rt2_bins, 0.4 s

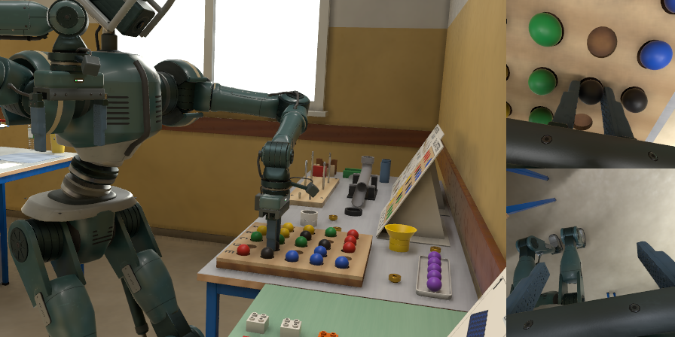R 289 -300 302, 0 0 -100, 0 -100 0, 110. L 426 150 42, 0 0 -100, 34 -94 0, 27. Base. Camera 1101 -888 431, -57 80 -17, 81 59 4

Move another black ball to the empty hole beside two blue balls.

0 128 128 128 128 128 128 0 144 134 149 128 128 128 255 128 128 128
